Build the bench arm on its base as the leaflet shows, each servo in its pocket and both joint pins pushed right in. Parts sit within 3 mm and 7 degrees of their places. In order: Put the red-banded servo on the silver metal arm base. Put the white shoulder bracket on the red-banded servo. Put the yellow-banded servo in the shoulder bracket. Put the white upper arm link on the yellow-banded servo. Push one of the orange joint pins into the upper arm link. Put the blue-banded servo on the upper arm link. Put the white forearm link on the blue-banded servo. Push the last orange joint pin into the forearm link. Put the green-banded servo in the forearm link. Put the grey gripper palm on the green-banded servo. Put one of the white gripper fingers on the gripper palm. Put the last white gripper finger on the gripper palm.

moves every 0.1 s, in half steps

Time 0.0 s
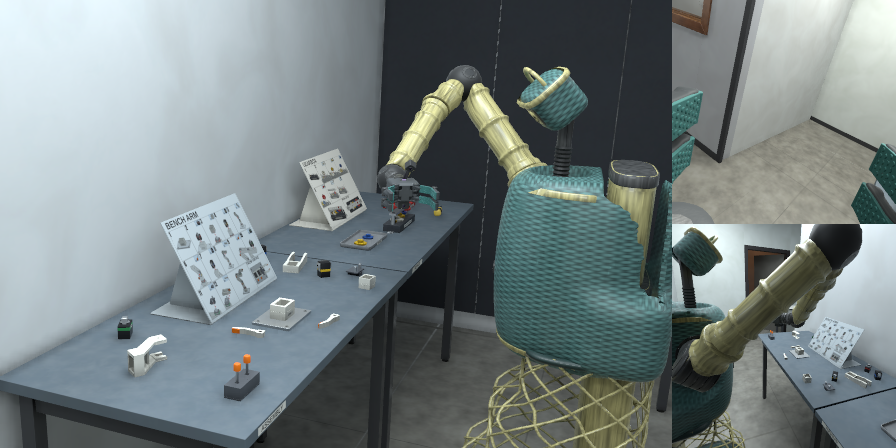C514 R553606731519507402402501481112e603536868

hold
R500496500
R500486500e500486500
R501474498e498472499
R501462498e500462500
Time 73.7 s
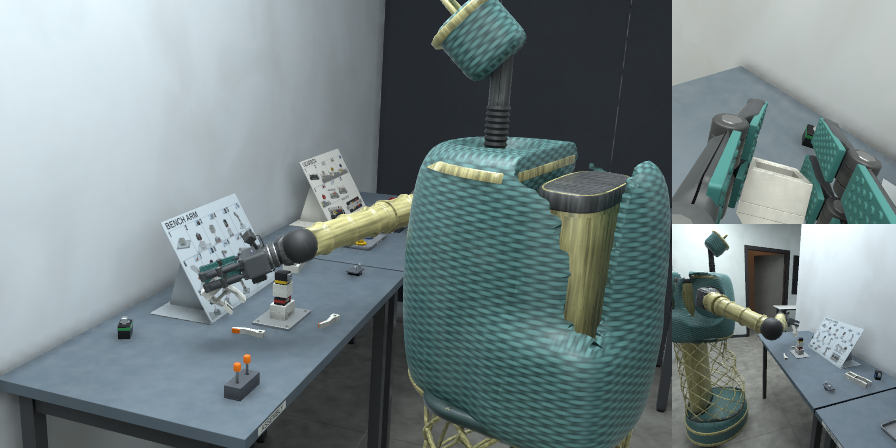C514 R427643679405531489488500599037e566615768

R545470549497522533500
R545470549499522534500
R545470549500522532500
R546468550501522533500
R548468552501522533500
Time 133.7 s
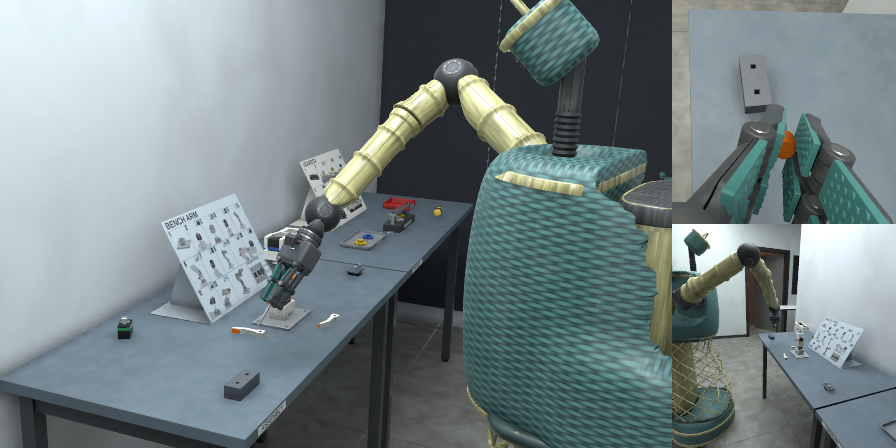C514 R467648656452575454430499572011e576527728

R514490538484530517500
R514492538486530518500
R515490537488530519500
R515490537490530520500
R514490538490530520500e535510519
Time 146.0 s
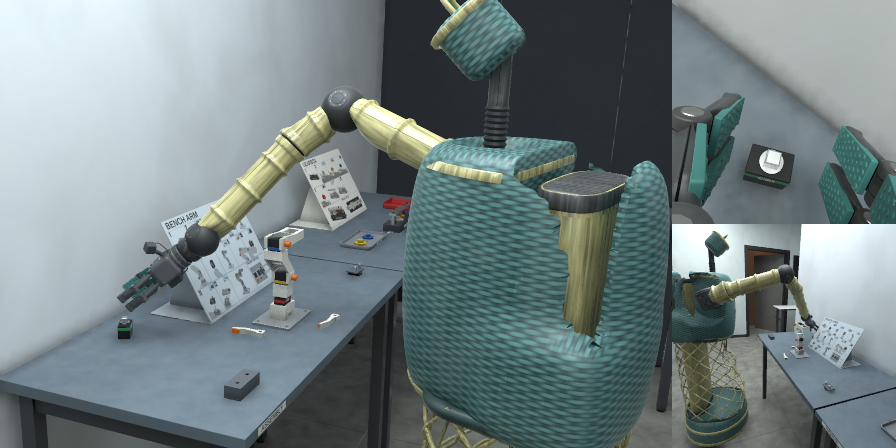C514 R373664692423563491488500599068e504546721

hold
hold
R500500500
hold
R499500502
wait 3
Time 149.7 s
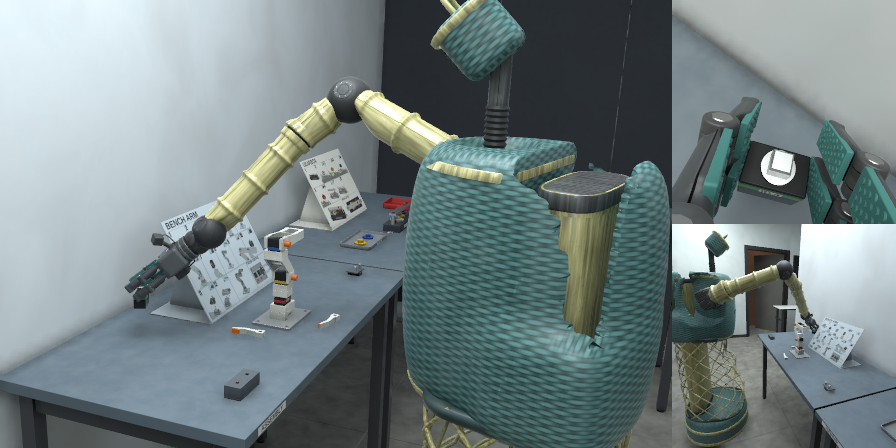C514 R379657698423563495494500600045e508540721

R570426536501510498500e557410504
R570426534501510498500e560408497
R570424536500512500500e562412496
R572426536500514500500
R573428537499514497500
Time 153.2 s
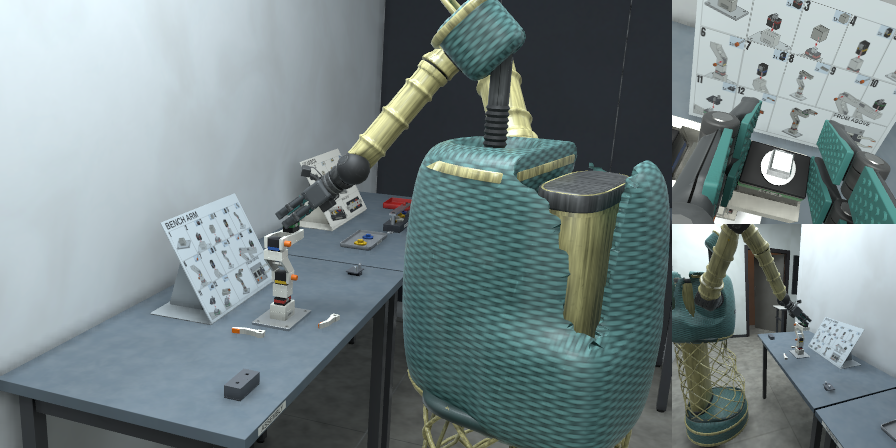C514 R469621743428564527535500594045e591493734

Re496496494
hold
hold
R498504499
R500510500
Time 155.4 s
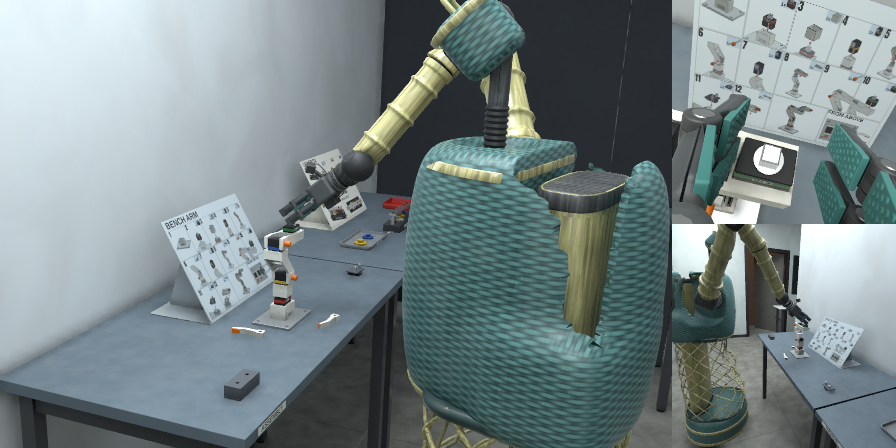C514 R473617744428563529537500593060e594491732

R543470553498522499500e524464458
R542494580499530497503
R538508590499536497500
R537512587499538497500
R538514581501538498500e462488482
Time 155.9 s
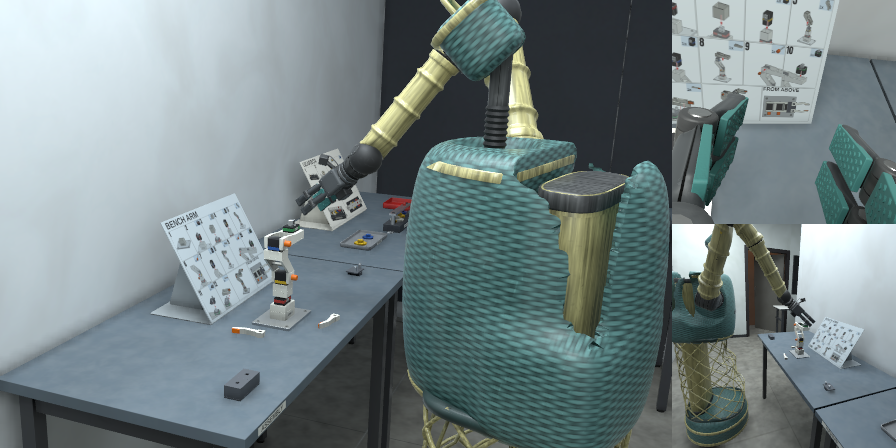C514 R485616765440565547563501578063e596486725

R535516573501538498500e455492483
R532520570501538498500e450496486
R532524570501538498500e442498489
R531526565501538498500e437502491
R530528562501538498500e436508493
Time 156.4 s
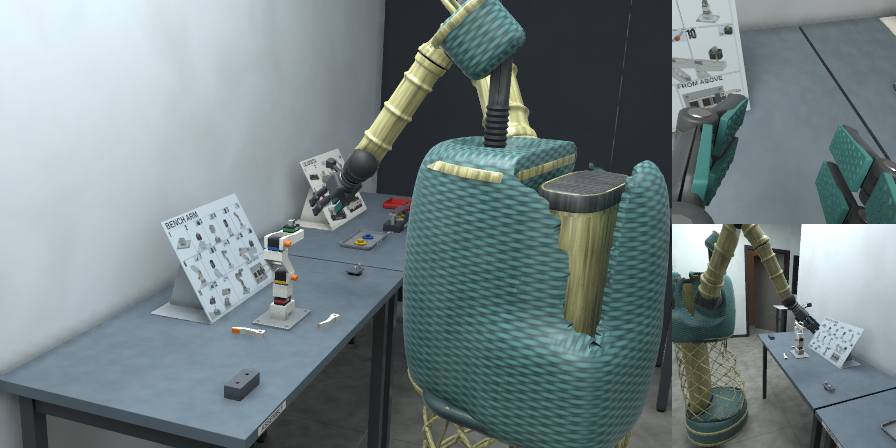C514 R494622784460565564585501552063e583485723

R529534560499538497500e432514496
R527536559498538499500e429518499
R526538558500538500500e428522500
R527540555501538498500e427528504
R528544553499538497500
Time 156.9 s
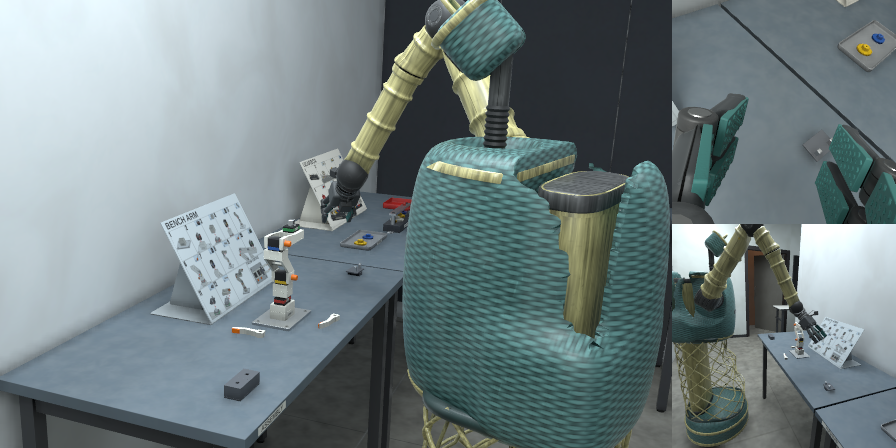C514 R501632800485567573598501520063e566490724

R525546554499538497500
R525550554501538498500
R526554552500538500500
R526558552500538500500e445556527
R527560555498536499500e450562531
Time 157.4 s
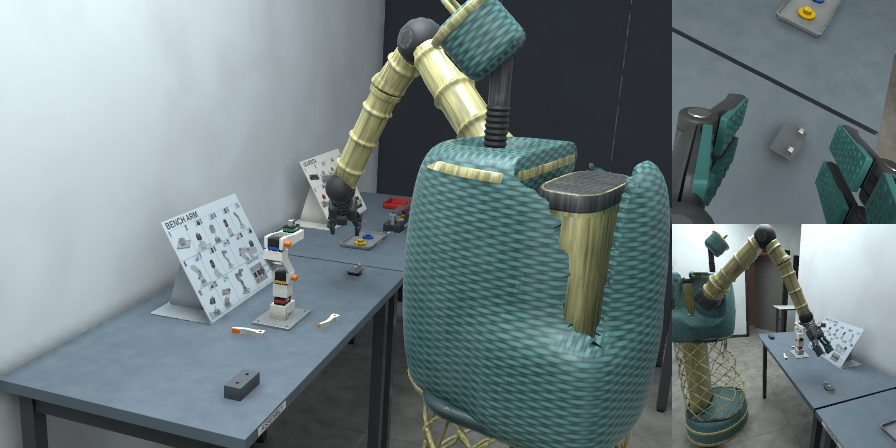C514 R509647814511567573599501484063e550503730

R528564557498536499500
R529566560500536500500
R526570552500530500500
R522566542500524500500
R513550525500514500500
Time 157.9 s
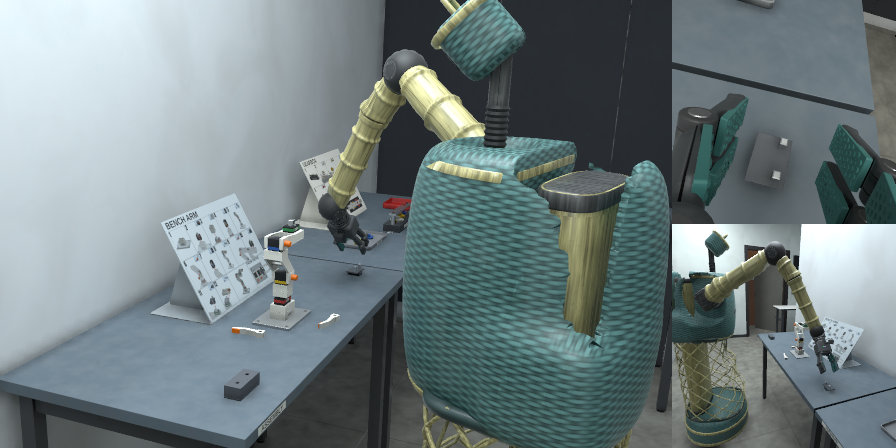C514 R515665828531568566590500457063e543523742

R506530511
R504512502
hold
hold
hold
R500510504
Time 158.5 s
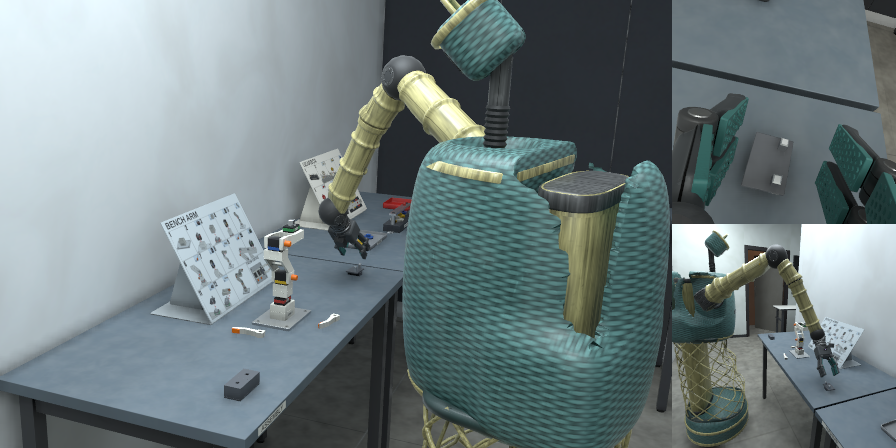C514 R516668829531568566590500457063e542527744

R501524507
R504542512501500498500
R504552517
R505550515e482544512
R506538511500500500489
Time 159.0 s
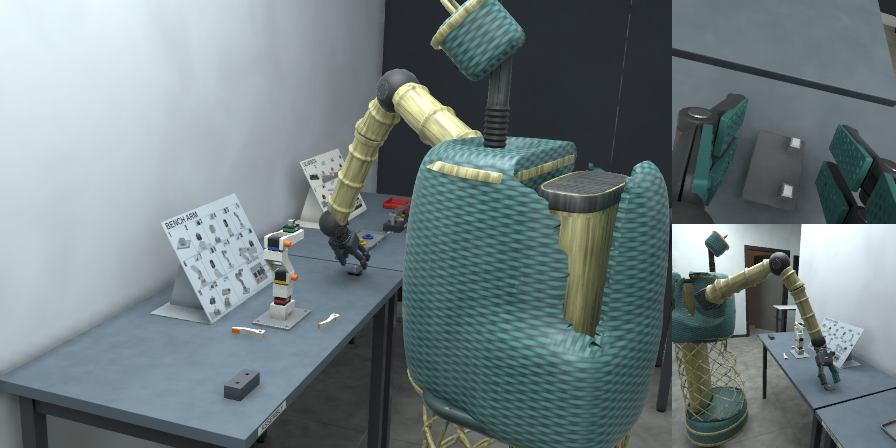C514 R517679833532568566590499457063e539536747

R504524506
R501512503
hold
hold
hold
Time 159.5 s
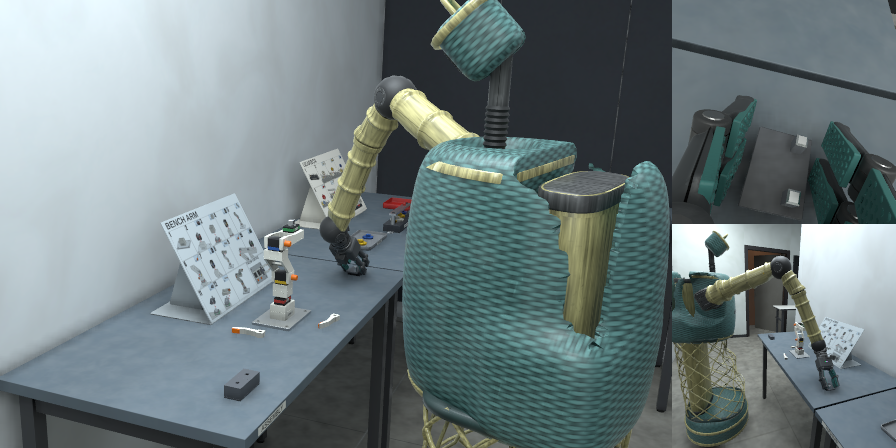C514 R518683834532568566590499457052e538540748

R500498500502500501460
R500498500502500501460
R501500498500500500460
R501500498500500500490
R501500498500500500490
R500498500500500500490
hold
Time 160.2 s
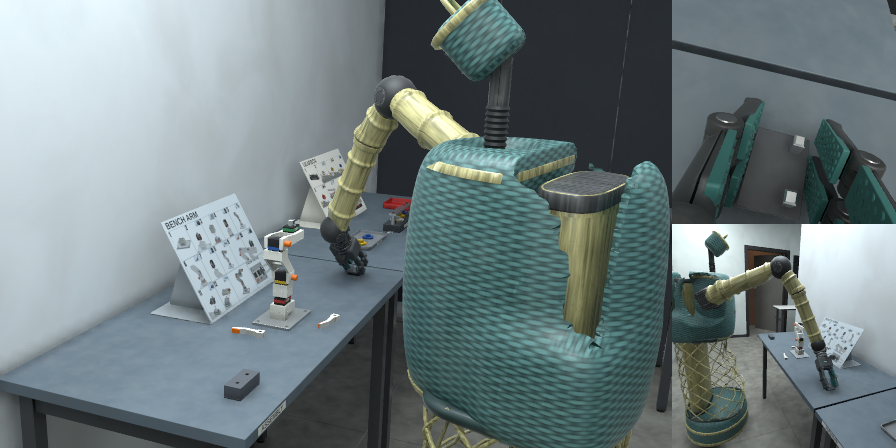C514 R518683834532568566590500457041e538539748

hold
hold
hold
R499500497
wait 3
R500486500
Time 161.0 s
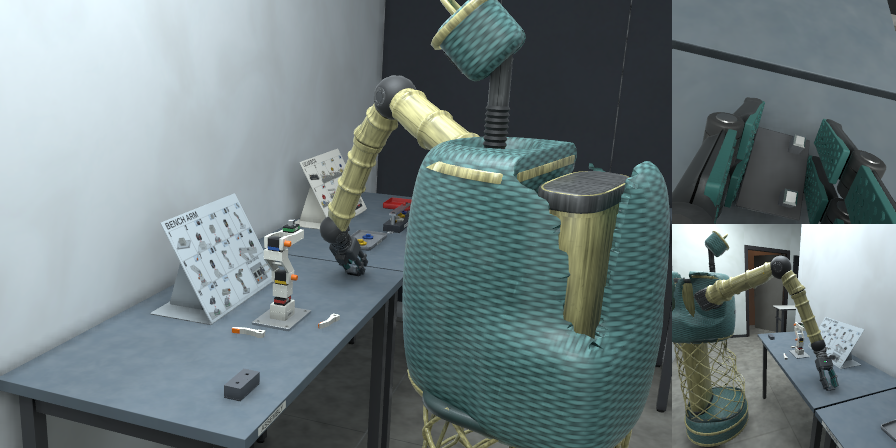C514 R518683834532568566590500457041e538540748

R499472497500498500500
R493450486500494500500
R486434470500488500500
R473428450500480500500
R465434433500472500500e501424451
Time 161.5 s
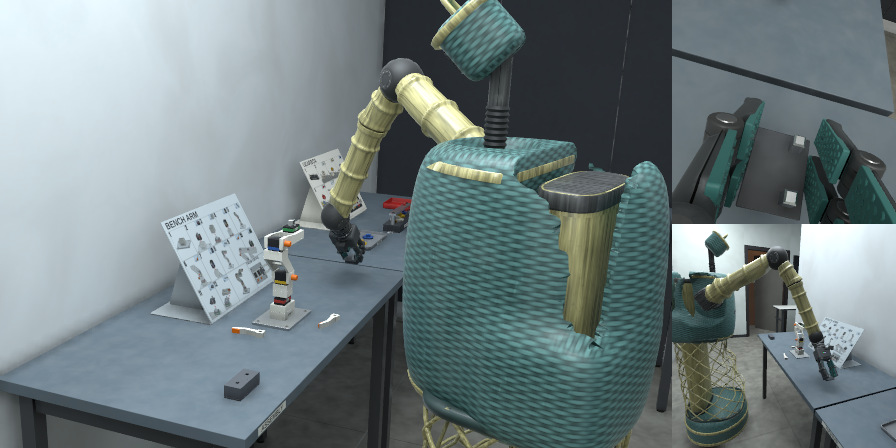C514 R514669828525568569594500466041e541526743

R461440427500466500500
R461444427498464499500
R464448431498464499500
R466450436500464500500
R467452439500464500500
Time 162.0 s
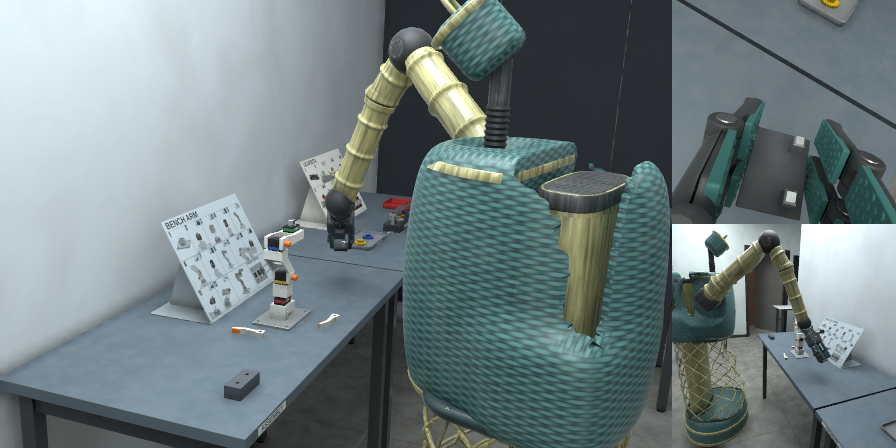C514 R504654809501568574600500499041e546508731

R466452440499464502500e545452480
R466454440499464502500
R468454441500464500500
R467456443500464500500
R467456443499462502500
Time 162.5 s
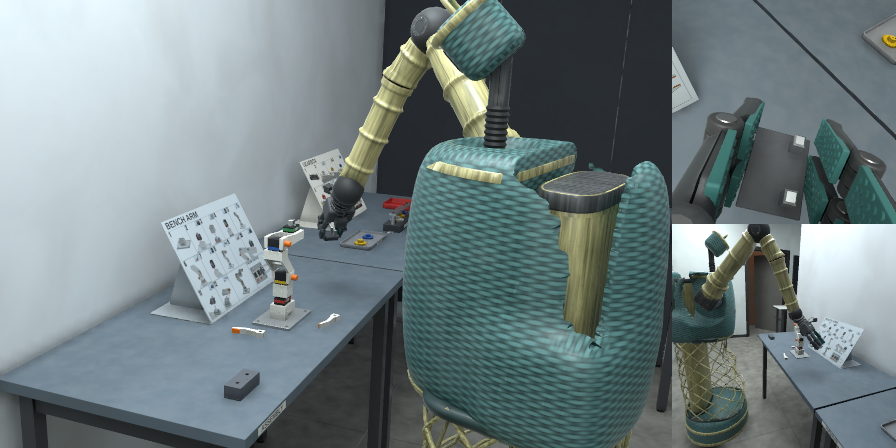C514 R495641793476568570595500532041e560496727

R468456441499462502500e561470495
R470454442499464502500
R466454440500464500500
R466452440500462500500
R466452440500462500500
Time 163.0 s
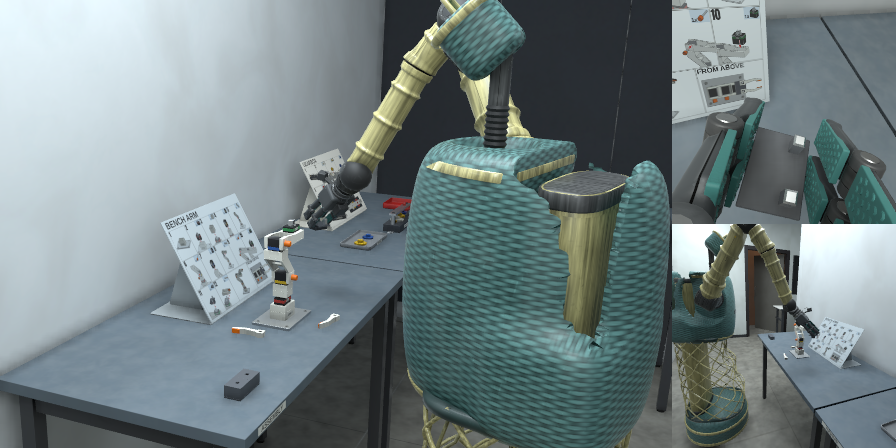C514 R486629776454567558578500563041e575488724

R465450438499462502500
R465450433497462501500e551480487
R463446433498462499500e544480482
R458442428500464500500e543480481
R458442424499466502500e537482483
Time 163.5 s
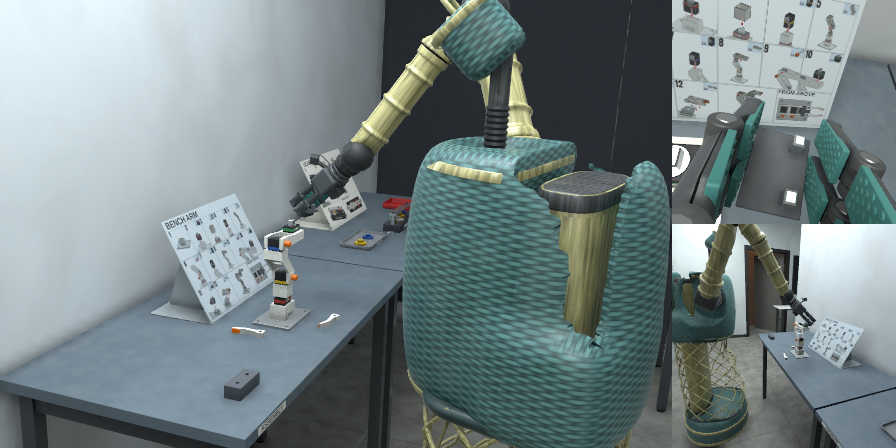C514 R477614758437568538552500585041e588482719

R462460430499470502500e525492493
R467480439500474500500
R477504462
R490520487
R496516498499498502500
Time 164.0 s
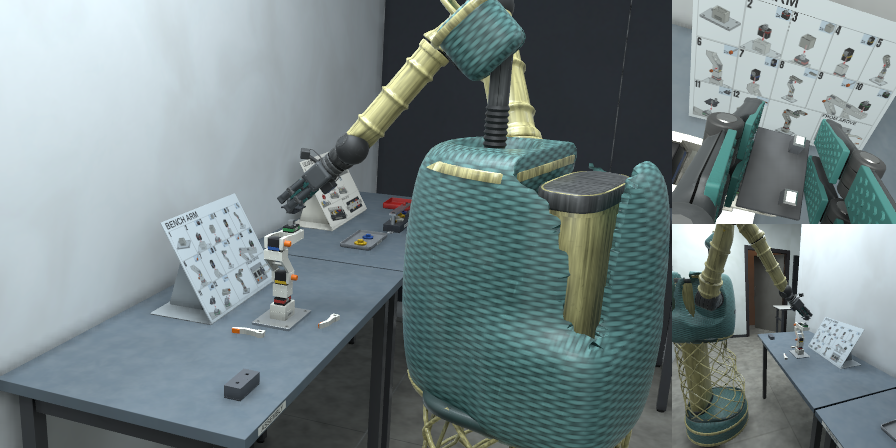C514 R470611745432568527537500593041e589482719

hold
hold
hold
hold
hold
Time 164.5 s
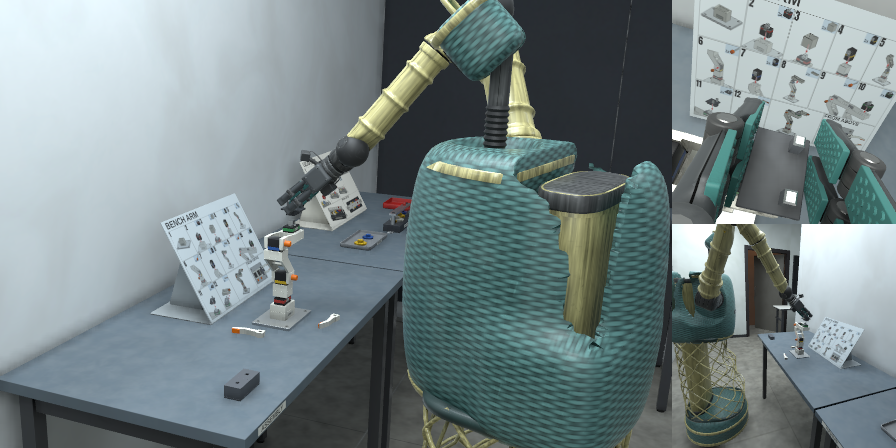C514 R470612745431567526536500593041e590483721

R500506500
R500510500498500499500
R498514499
R497518501
R500518500
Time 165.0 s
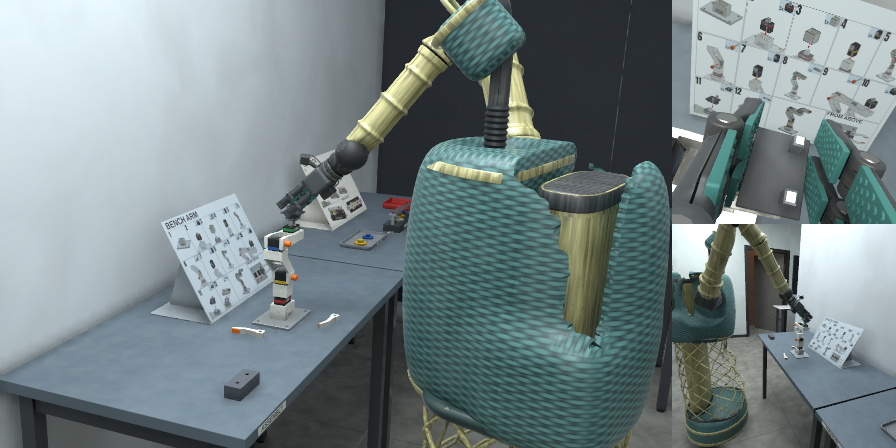C514 R469615745431568526536501593041e589485723

R500514500
R501510498
R501506498
hold
hold
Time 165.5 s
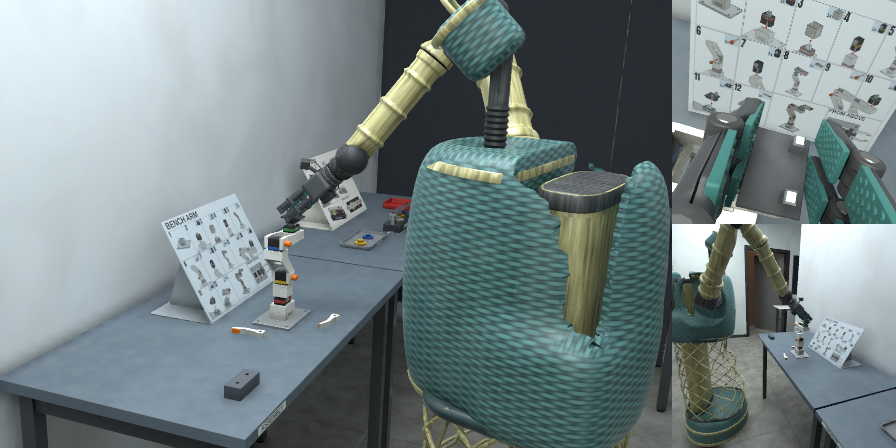C514 R470617745431568526536501593041e588487725

R498500499
hold
hold
hold
R501504498
R501508498
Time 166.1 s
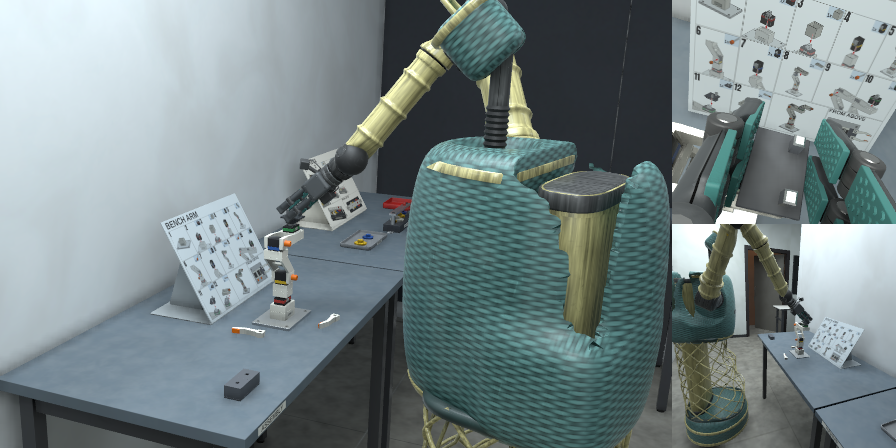C514 R470618745431568526536501593041e588487726

R499508497
hold
hold
hold
R500500500500500500515
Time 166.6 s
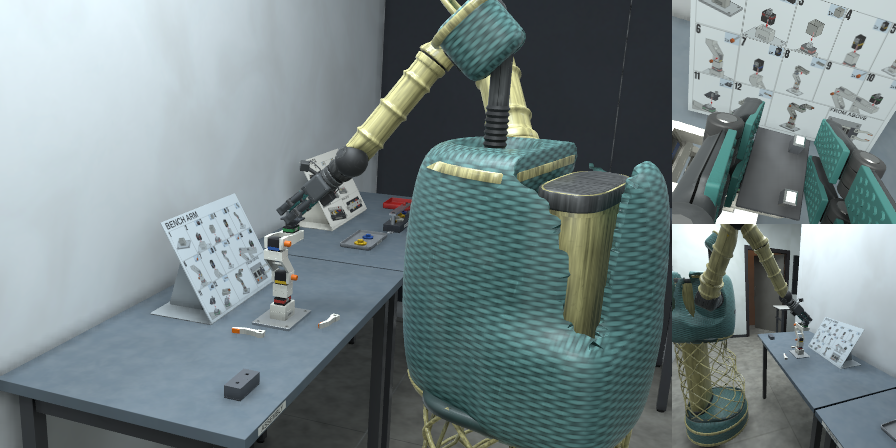C514 R470618745431568526536501593041e588488727

hold
hold
R499498497
hold
hold
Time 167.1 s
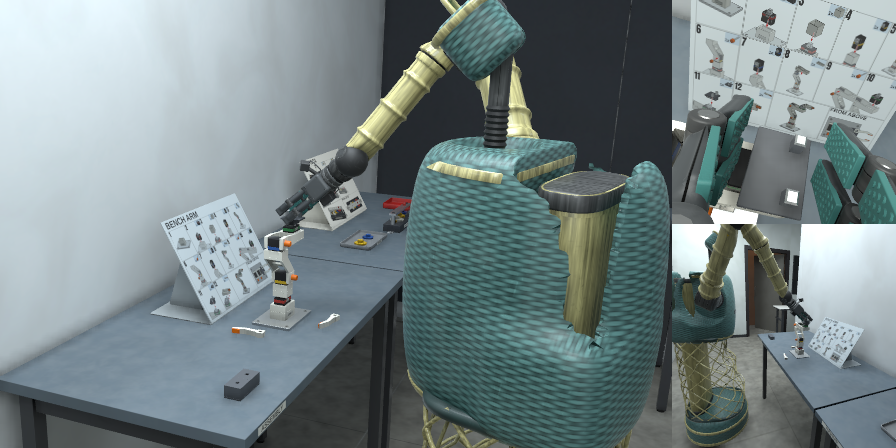C514 R470618745431568526536501593056e588488727

hold
hold
R503488499
R505472498
R509448493
R514426488
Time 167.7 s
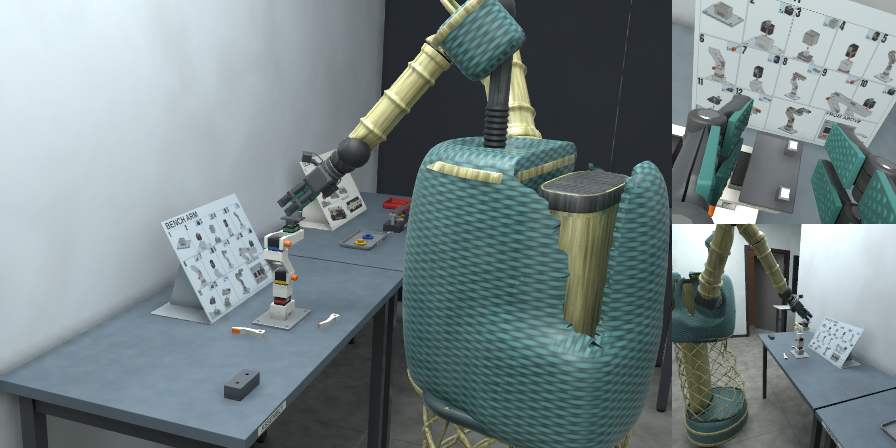C514 R471610745431567526536501593056e591483722

R523420471e537442416
R530426450500500500496e539442406
R531450426
R525476409499498497491
R509500400
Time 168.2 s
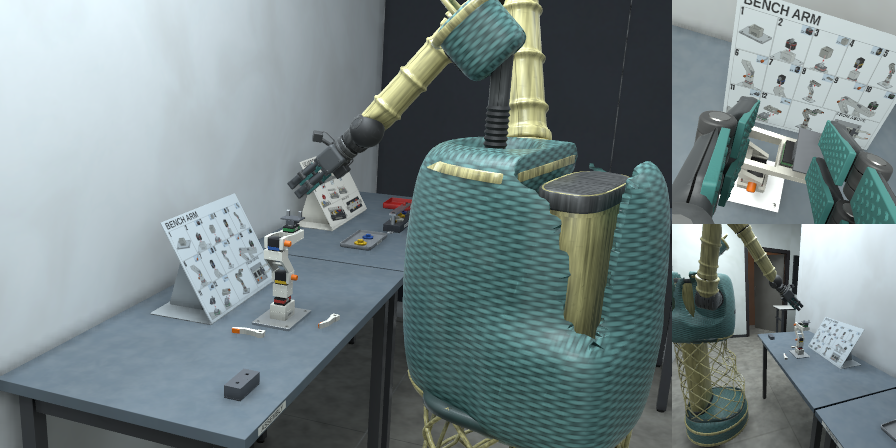C514 R478596726431568525535501594047e600470699

R490518398499498497496
R472536406499496497500
R459546416e418504494
R453554426e403512499
R447558430500496500500e396520504
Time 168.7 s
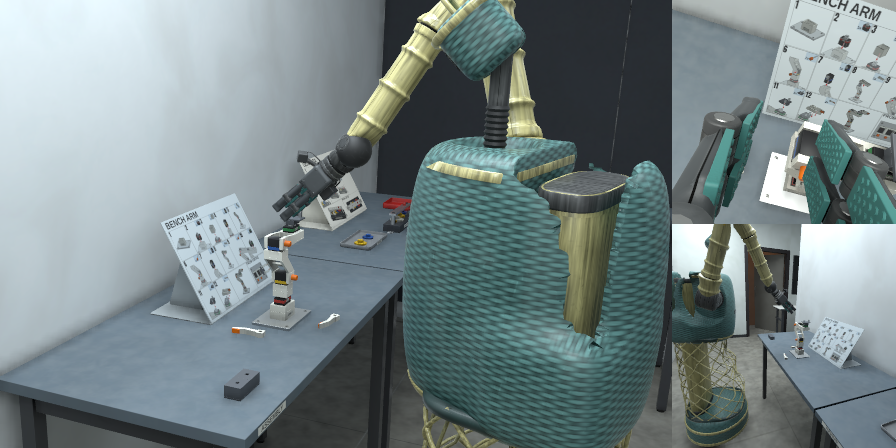C514 R469608703432569524534501594044e581469693

R443560433499496497500e394528506
R444562438499496497500e392532505
R445564440e393538503
R446568443500496500500e393544503
R451576447498496499500e396552506
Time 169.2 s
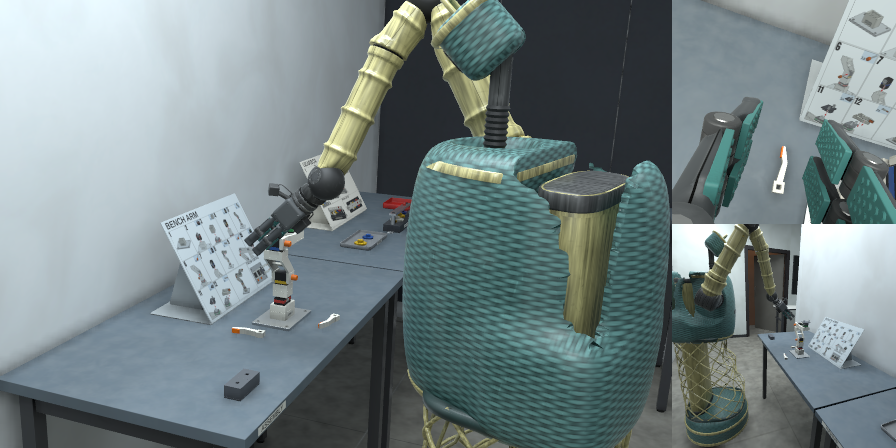C514 R454626686432570522531501595044e551478692

R456582456498496499500e399562514
R471590477500496500500e409572536
R488594502500496500500e424578557
R515588532499496497500
R534578553
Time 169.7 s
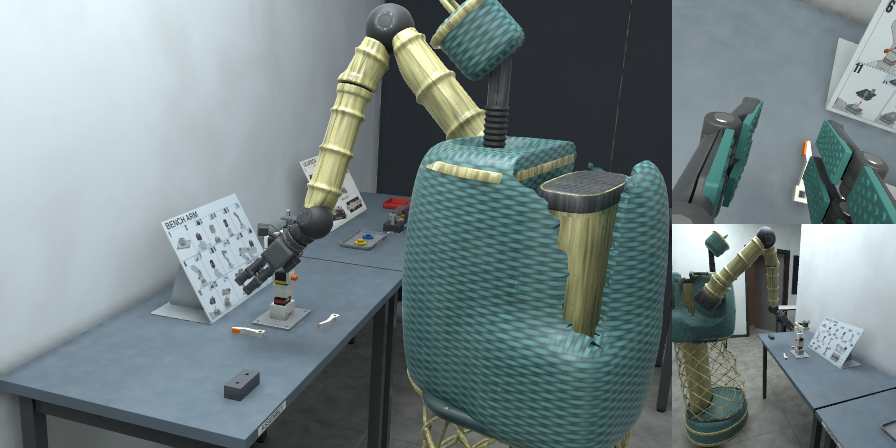C514 R450650686433572519528501596044e529496702

R542572561500498500500e500570598
R539574557500498500500e500570589
R524578542e488572571
R508576523500498500500e474572548
R498558510e474554526
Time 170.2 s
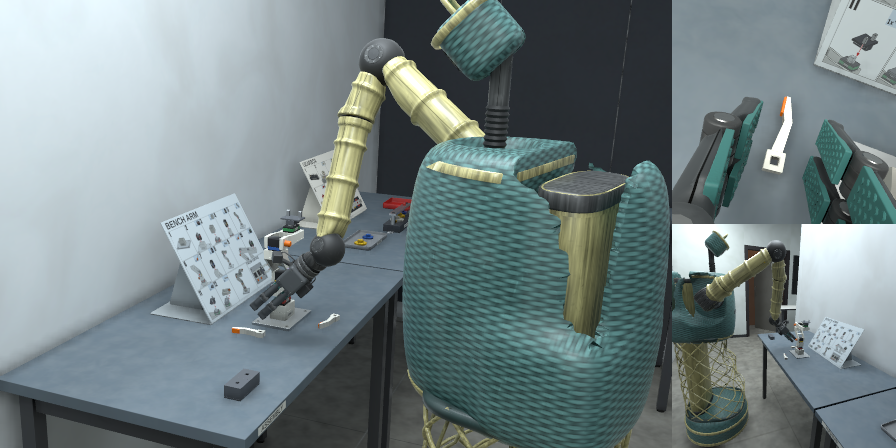C514 R457670697432572517526501597044e527516724

R496534505e482534512
R497514501e491514505
Re497504501
hold
hold
R497506501
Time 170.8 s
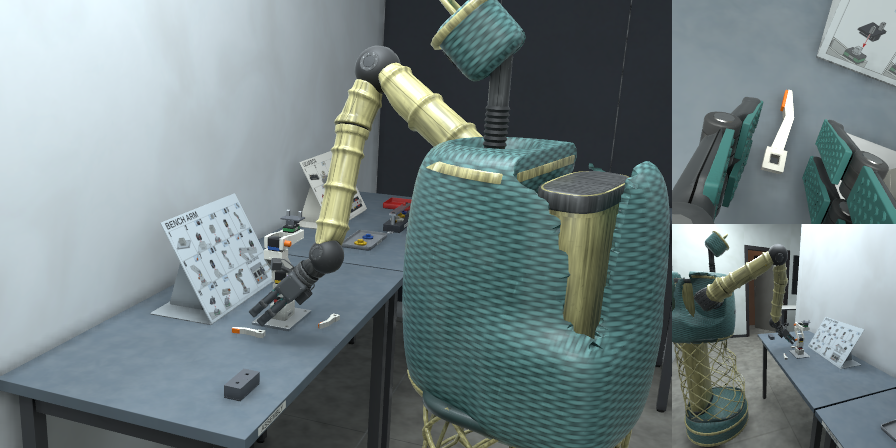C514 R457673698432572518526501597044e524521725

R494516504
R489528506
R484536506
R485534505502500501500
R490526502502500501487
